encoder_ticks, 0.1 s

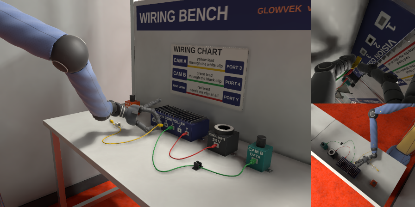R joints 57 48 -108 86 40 -69 55, 904 -500 59, 78 -53 -33, 53 29 79, 68, tips 0 -29 180, 15 127 155, -15 -3 167. Torso joints 929. Base. Camera 86 -1428 518, 63 73 -28, 76 -65 1
2695,2595,820,3025,2505,1263,2668,68,0,-29,180,15,127,155,-15,-3,167,929,0,0,2048

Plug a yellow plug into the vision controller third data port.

2699,2576,797,2998,2545,1262,2665,53,0,-18,178,15,127,155,-15,-16,158,929,0,0,2048
